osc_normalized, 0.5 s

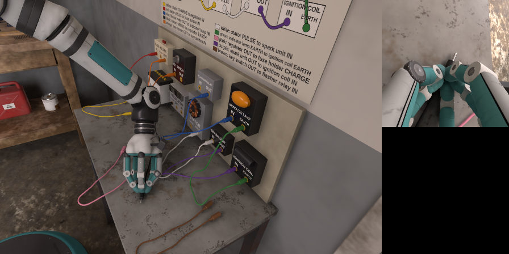R 447 -326 16, -47 -50 -73, -54 81 -21, 6, tips 0 -11 146, 9 -3 144, 8 9 146, -4 10 145, -9 -5 145. Base. Camera 216 -711 553, 59 55 -59, 71 -70 5

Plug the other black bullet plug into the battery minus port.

[0.000, -0.002, 0.035, 0.000, 0.000, 0.000, 1.00, 0.000, -0.004, 0.004, -0.001, -0.002, -0.001, -0.005, -0.004, 0.001, -0.003, 0.006, 0.003, 0.002, -0.001, -0.001, 0.000, 0.000, 0.000]
